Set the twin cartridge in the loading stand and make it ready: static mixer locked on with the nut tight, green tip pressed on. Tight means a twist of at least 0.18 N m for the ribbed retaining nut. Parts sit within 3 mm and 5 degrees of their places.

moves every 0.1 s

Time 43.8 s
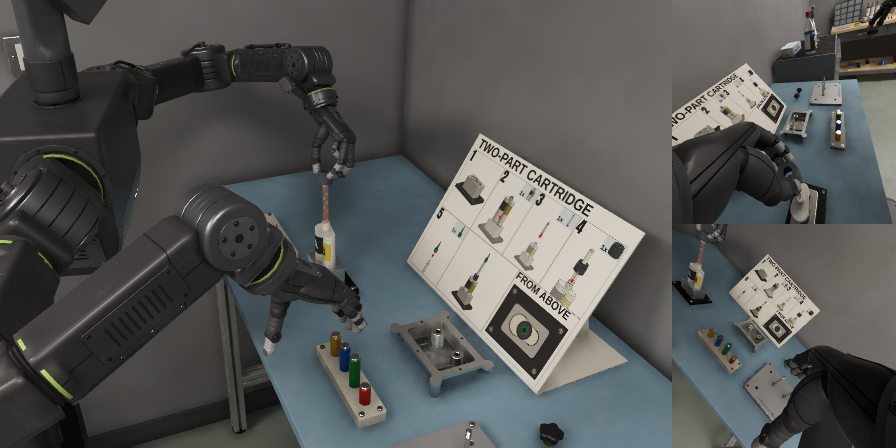C530 R493620400500600500585500553081t513490603i518589604m503590605r489590602l476588586e417605348 L496629526474591468412491547019t513478604i520448605m505445605r492464547l482465543e432604599

L499506500
L499506501
L499505501
L499505501
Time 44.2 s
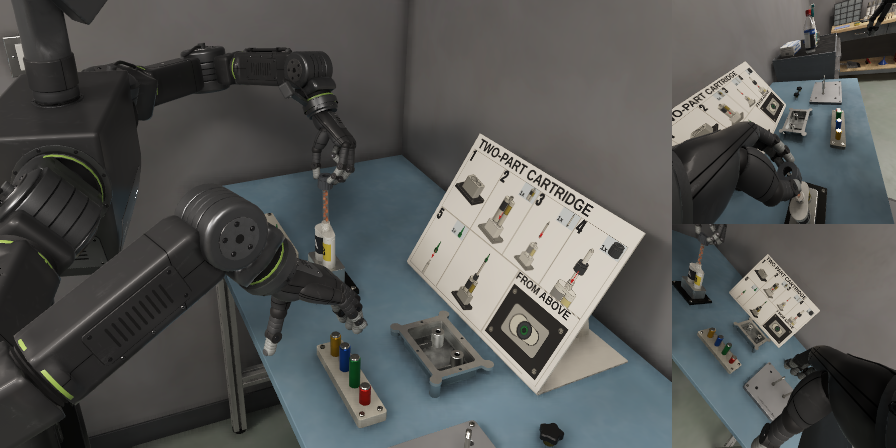C530 R493620400500600500585500553081t513490603i518589604m503590605r489590602l476588586e417605348 L496632526474591468412491546019t513478604i520448605m505445605r492464547l482465543e431605599

L499505500
L499506500
Li499504499m500509496
hold
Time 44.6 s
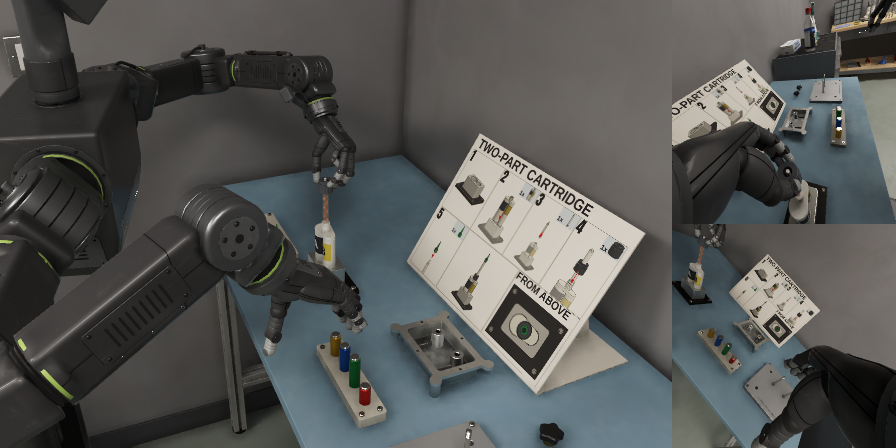C530 R493620400500600500585500553081t513490603i518589604m503590605r489590602l476588586e417605348 L496634526474591468412491546019t513478604i520448605m505445605r492464547l482465543e431606599

hold
hold
L498500500
hold
L498502500
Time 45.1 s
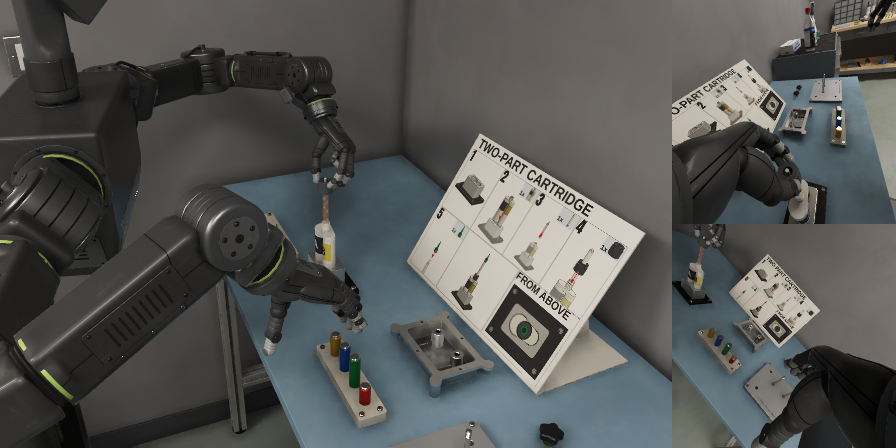C530 R493620400500600500585500553081t513490603i518589604m503590605r489590602l476588586e417605348 L496634526474591468412491546019t513478604i520448605m505445605r492464547l482465543e431606599

L499503500
L499504500
L499505500
L498506500
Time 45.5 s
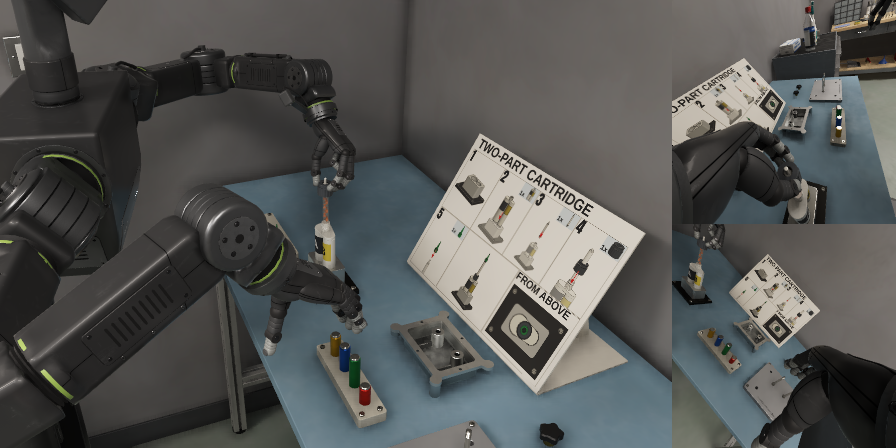C530 R493620400500600500585500553081t513490603i518589604m503590605r489590602l476588586e417605348 L496635526474591468412491546019t513478604i520448605m505445605r492464547l482465543e431606599

L498507501
L499507501
L499507501
L499506500
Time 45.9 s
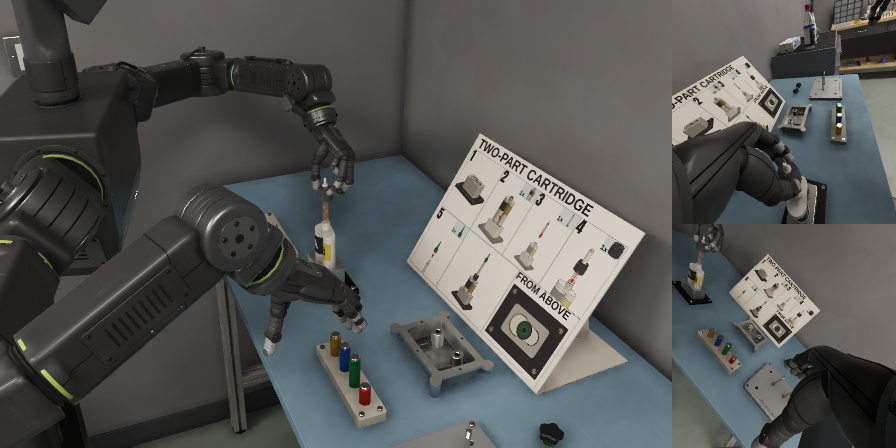C530 R493620400500600500585500553081t513490603i518589604m503590605r489590602l476588586e417605348 L496638526474591468412491547019t513478604i520448605m505445605r492464547l482465543e430607599

L499506500
L499506500
L499507500
L499507500
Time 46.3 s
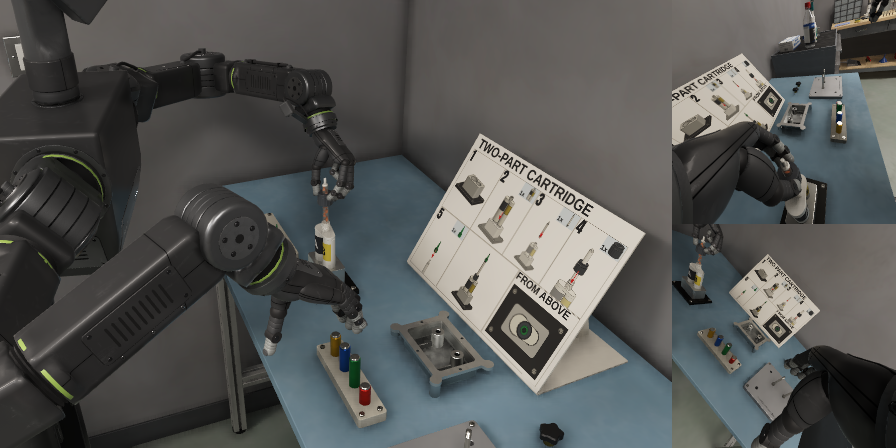C530 R493620400500600500585500553081t513490603i518589604m503590605r489590602l476588586e417605348 L496640526474591468412491547019t513478604i520448605m505445605r492464547l482465543e430608599

L499506500
L499506500
L499506500
L499506500
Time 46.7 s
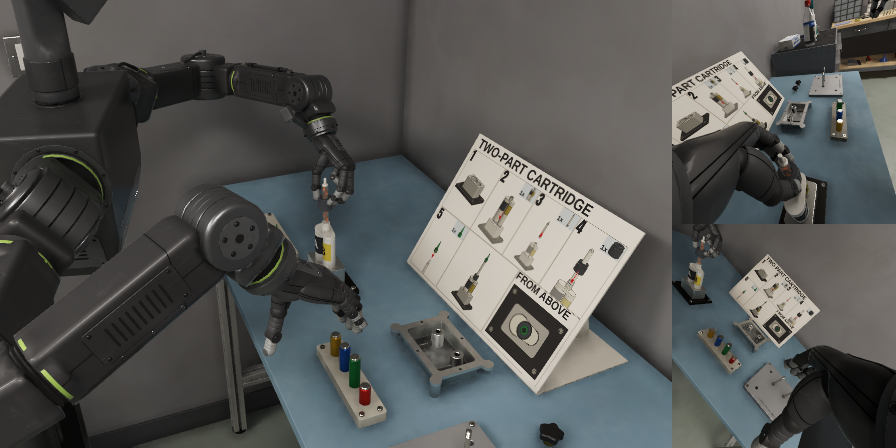C530 R493620400500600500585500553081t513490603i518589604m503590605r489590602l476588586e417605348 L496643526474591468412491546019t513478604i520448605m505445605r492464547l482465543e430609599

L499506500
L498507500
L498507500
L499507501
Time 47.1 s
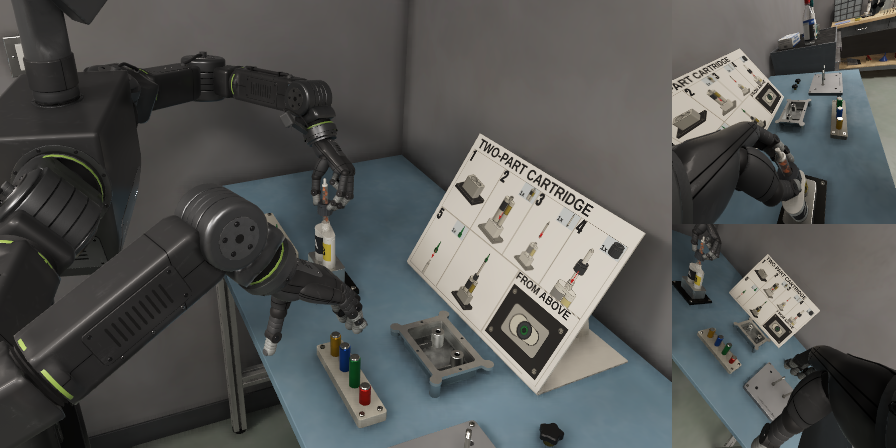C530 R493620400500600500585500553081t513490603i518589604m503590605r489590602l476588586e417605348 L496646526474591468412491546019t513478604i520448605m505445605r492464547l482465543e430609599

L499506501
L499507501
L499507500
L499507500
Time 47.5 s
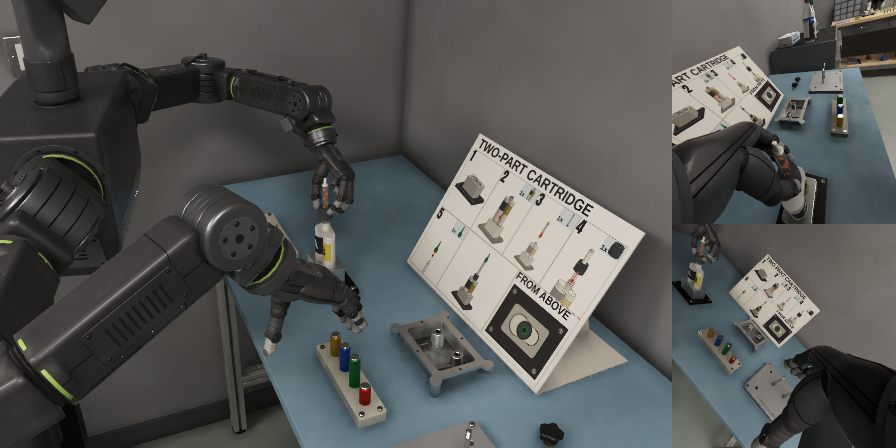C530 R493620400500600500585500553081t513490603i518589604m503590605r489590602l476588586e417605348 L496648526474591468412491547019t513478604i520448605m505445605r492464547l482465543e429610599

L499506500
L499506500
L499506501
L499506501
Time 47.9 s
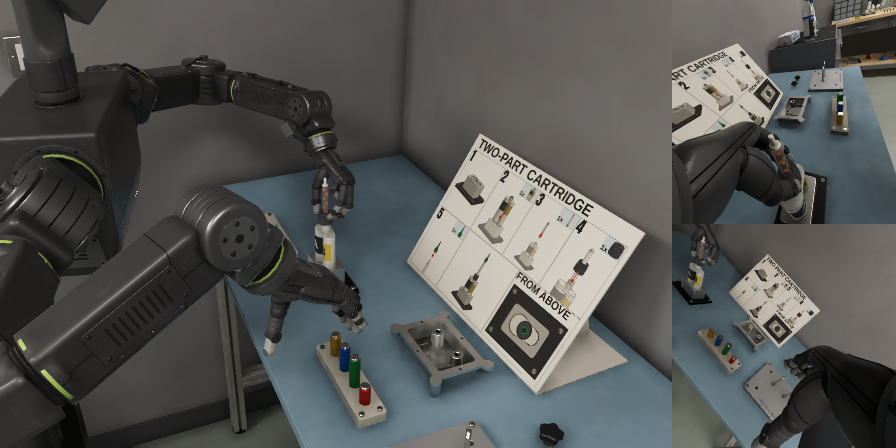C530 R493620400500600500585500553081t513490603i518589604m503590605r489590602l476588586e417605348 L496651526474591468412491547019t513478604i520448605m505445605r492464547l482465543e429611599

L499506501
L499507500
L499507500
L499507500
